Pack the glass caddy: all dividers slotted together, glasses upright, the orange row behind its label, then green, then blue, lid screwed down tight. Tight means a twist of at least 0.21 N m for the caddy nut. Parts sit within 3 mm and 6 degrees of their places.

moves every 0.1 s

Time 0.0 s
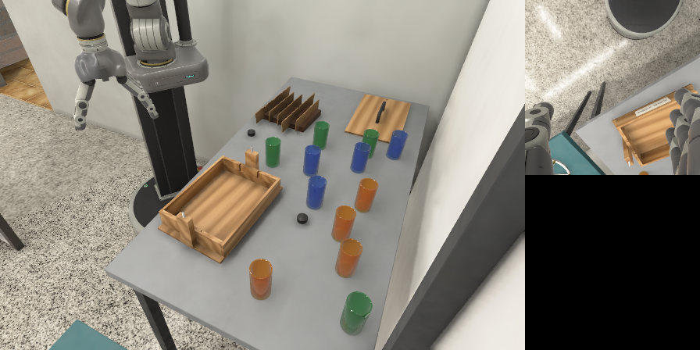C542 R403619444501600500589499546152t500408676i530590678m500590678r470590678e399514536

hold
B504500504
B514500514
B528501528
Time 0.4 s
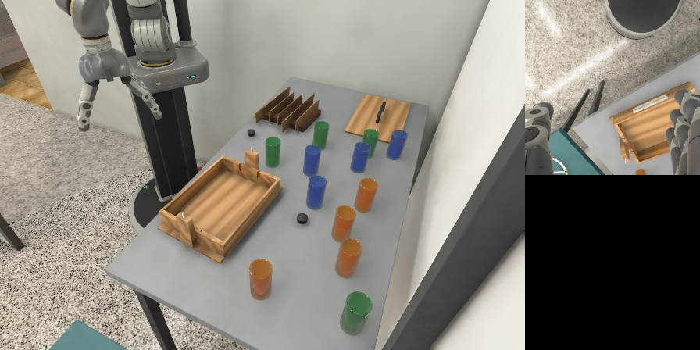C542 R406619443501600500588499548152t500408676i530590678m500590678r470590678e401514534

R503501498 B540501540
B550502549
B557503556
B560503560
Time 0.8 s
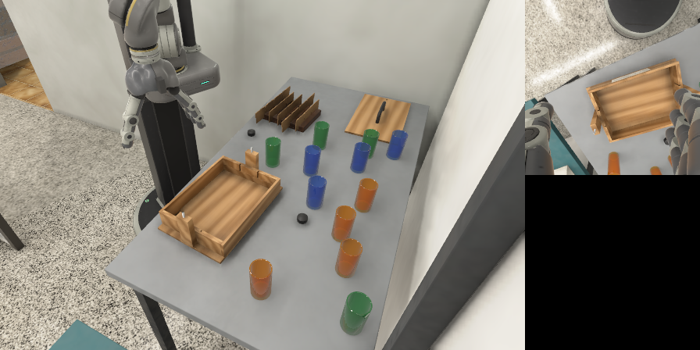C542 R442619427501600500578499562152t500408676i530590678m500590678r470590678e418514518

B560503559
B557503556
B550503550
B540502539
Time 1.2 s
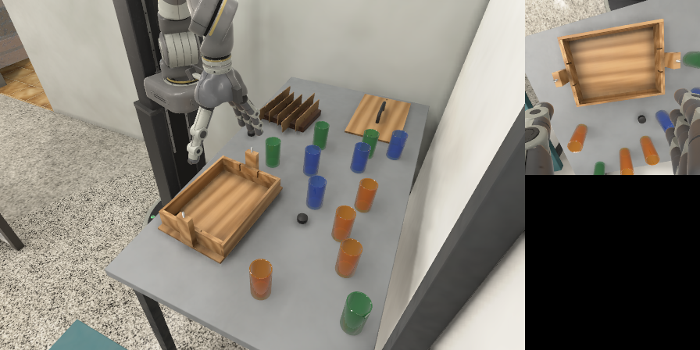C542 R480619417501600501567499574152t500408676i530590678m500590678r470590678e441514503

B528501526
B515501513
R497499500
hold
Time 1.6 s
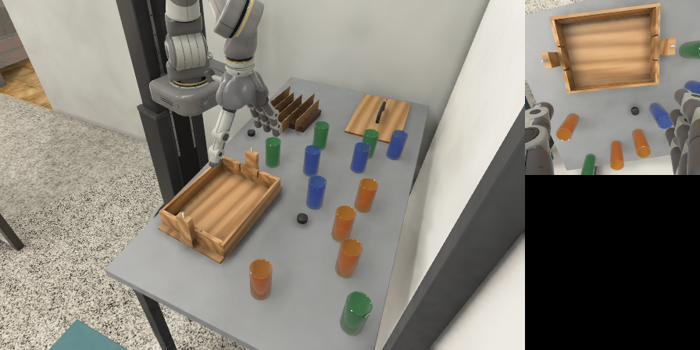C542 R488619415501600501565499576152t500408676i530590678m500590678r470590678e449514499

hold
R501501500
hold
hold
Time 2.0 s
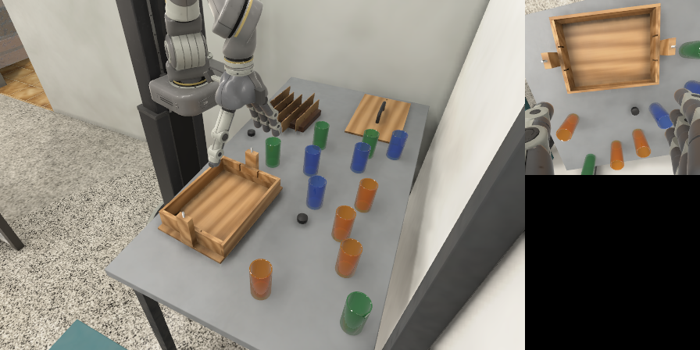C542 R488619415501600501565499576152t500408676i530590678m500590678r470590678e449514499

R501499502500501500500t500501500i500499500m500499500r500499500 B500500500
R505496512500504500500t500509500i500491500m500491500r500491500
R510494525500508500500t500512500i500488500m500488500r500488500
R515497537500511499500t500511499i500489499m500489499r500489499
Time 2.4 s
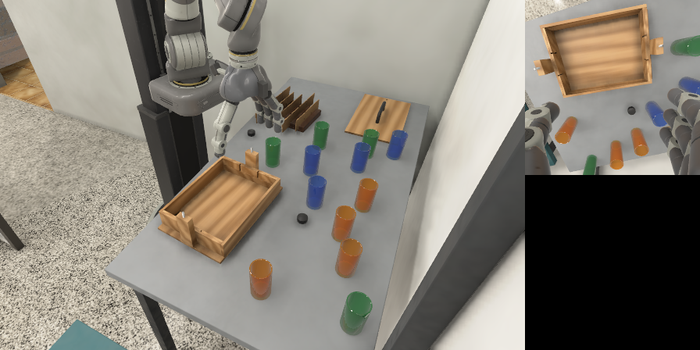C542 R491618423501600500571499570138t500417677i530579679m500579679r470579679e448513503

R518504545501513499500t500508499i500490499m500490499r500490499
R516507549502514499500t500507500i500489500m500489500r500489500
R514506550501514499500t500506500i500488500m500488500r500488500
R514507551501514500500t500507500i500488500m500488500r500488500
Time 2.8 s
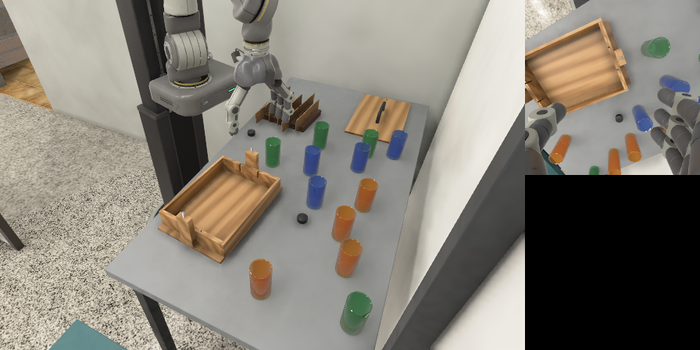C542 R498620444503600500584498553116t500426676i530566678m500566678r470566678e444511515

R517510551501514499500t500508500i500488500m500488500r500488500
R519511549501514499500t500508499i500488500m500488500r500488500
R519510548501513499500t500509499i500488500m500488500r500488500
R518510549501513499500t500510500i500488500m500488500r500488500
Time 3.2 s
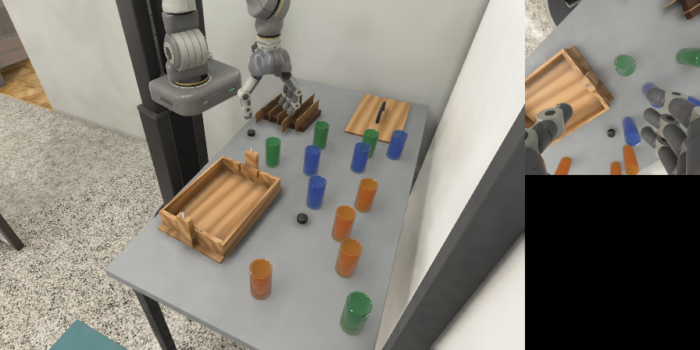C542 R506625466504600500594497534092t500435676i530551678m500551678r470551678e440510524

R517510550501514499500t500510500i500488500m500488500r500488500
R518509548501514499500t500511500i500488500m500488500r500488500
R519509547501514498500t500511500i500488500m500488500r500488500
R518509547501514498500t500510500i500488500m500488500r500488500
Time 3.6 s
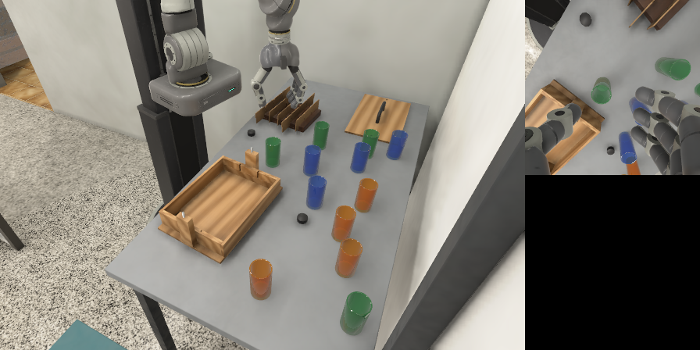C542 R513629485505600499599495516069t500446676i530538678m500538678r470538678e437510529

R516509548501514499500t500512500i500488500m500488500r500488500
R515512547501514499500t500512500i500488500m500488500r500488500
R515516546501514498500t500512500i500488500m500488500r500488500
R515519546501514498500t500512500i500489500m500489500r500489500
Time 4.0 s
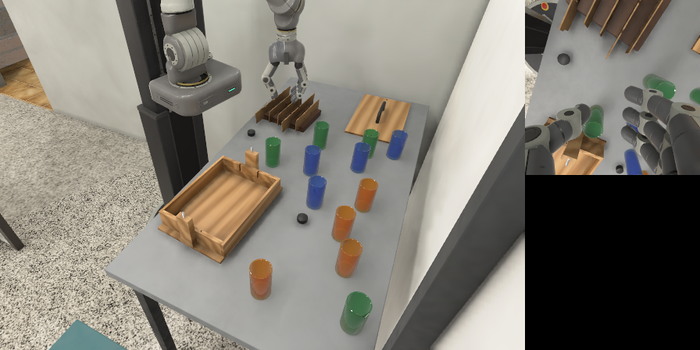C542 R521635508506600498599494491038t500460676i530522678m500522678r470522678e438510531

R514521546501514498500t500512500i500495500m500495500r500495500
R514523545501514498500t500513500i500496500m500496500r500496500
R513525544501514499500t500513500
R514527541501514499500t500512500
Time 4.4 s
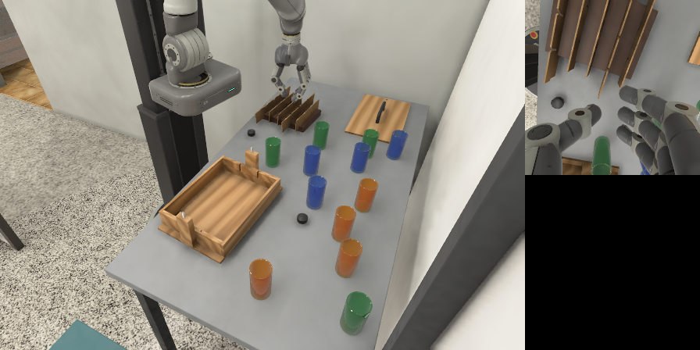C542 R526646528507600497595493470019t500475676i530517678m500517678r470517678e447510526

R516528538500514498500t500505498i500496499m500496499r500496499
R515530537500513498500t500505500i500499500m500499500r500499500
R512531537500512498500t500506498i500498499m500498499r500498499
R510528531500511499500t500502500i500502500m500502500r500502500
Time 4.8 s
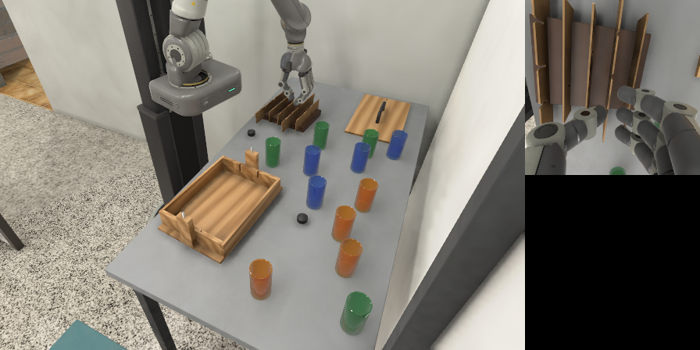C542 R532659544507600495587491452010t500482675i530515678m500515678r470515678e466515521

R508521522500508499500
R504512511501504499500t500499501
R501504503
R500500500500500499500
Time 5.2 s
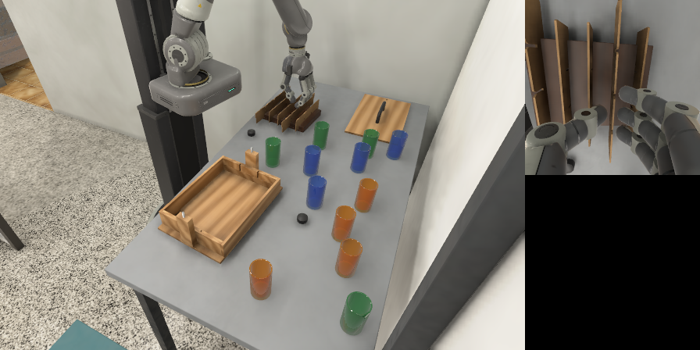C542 R534664548508600495584491447013t500481676i530517678m500517678r470517678e475518522

hold
hold
hold
hold
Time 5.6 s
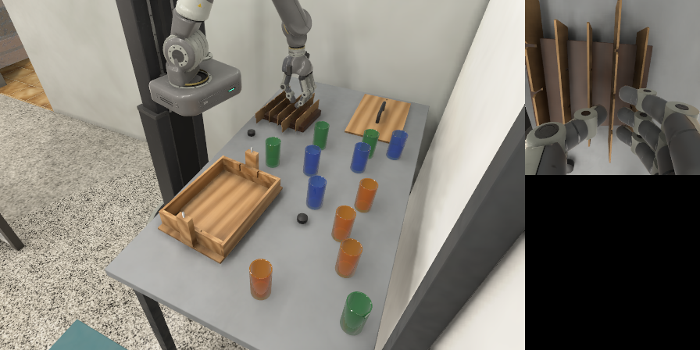C542 R534664548508600494585490447013t500481676i530517678m500517678r470517678e475518522

R502506499
R504513499
R503516500
R501514501
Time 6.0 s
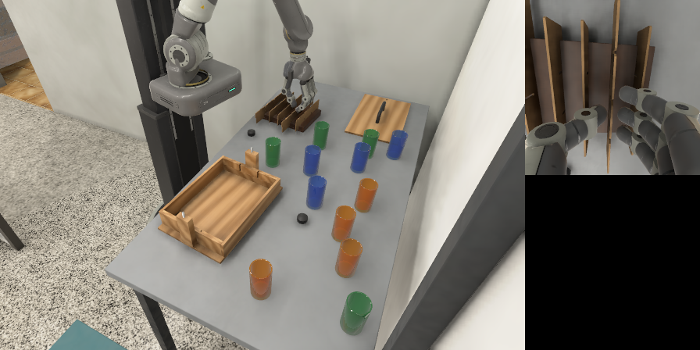C542 R535669548508600494585491448013t500481676i530517678m500517678r470517678e479520522

R500512500
R500510500t500504500i500496500m500496500r500496500
R501507499t500505500
R500503500t500505500i500495500m500495500r500495500
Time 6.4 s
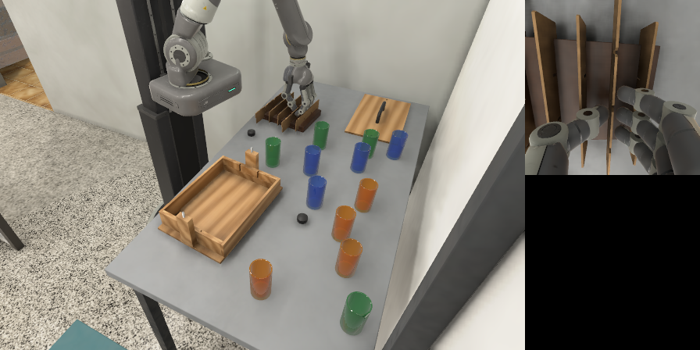C542 R535673548508600494585490447008t500483676i530514678m500514678r470514678e483522523

R500501501t500505500i500495500m500495500r500495500
R500501500t500505500i500495500m500495500r500495500
Rt500505500i500495500m500495500r500495500
Rt500504498i500498499m500498499r500498499
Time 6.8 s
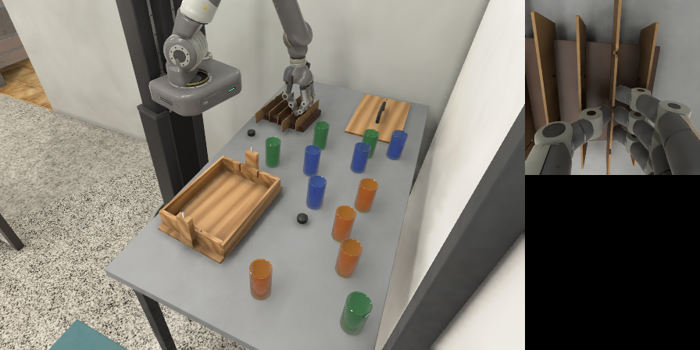C542 R535673548508600494585490447000t500487677i530510679m500510679r470510679e484522523

R500501500t500513493i500494497m500494497r500494497
Rt500522488i500490495m500490495r500490495
Rt500523487i500488494m500488494r500489494
Ri500488495r500488495
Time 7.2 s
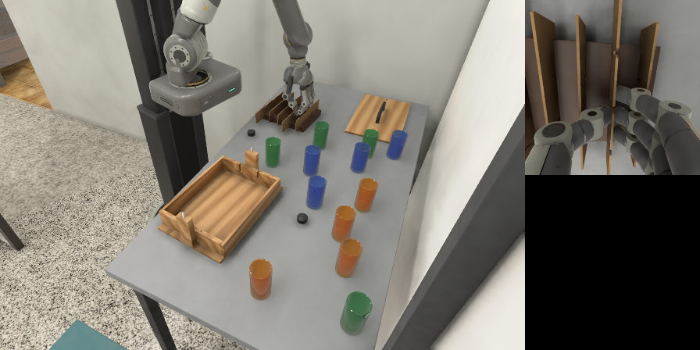C542 R535673548508600494585490447000t500489675i530509677m500509677r470509677e484522523

R500493500t500522488i500488495m500488495
R500483500
R495474493
R487470479
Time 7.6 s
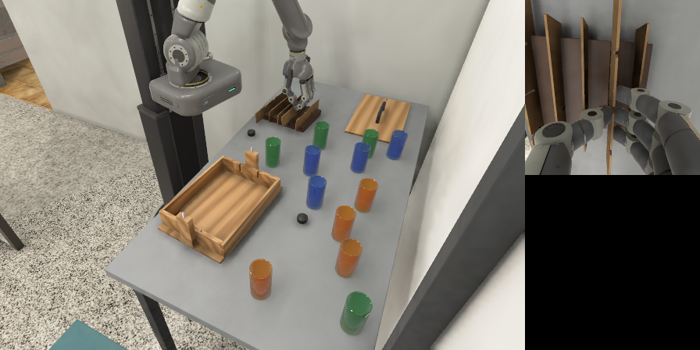C542 R534665546508599494585490448000t500489675i530509678m500509677r470509678e478519522

R481469469
R478468465
R477467463
R477468462499500501500
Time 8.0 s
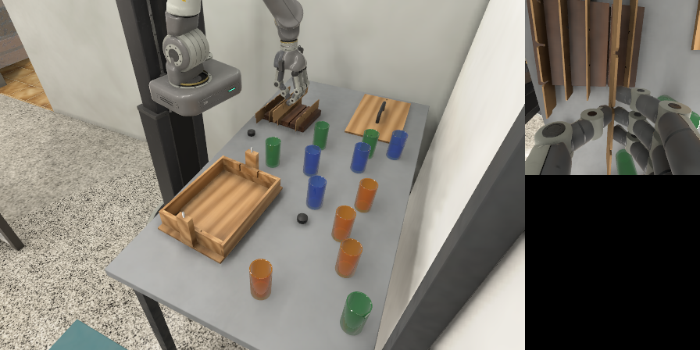C542 R524651530509599494584489448000t500489675i530509678m500509677r470509678e454511523

R477470461
R476471460
R475474458
R475477455499500502500
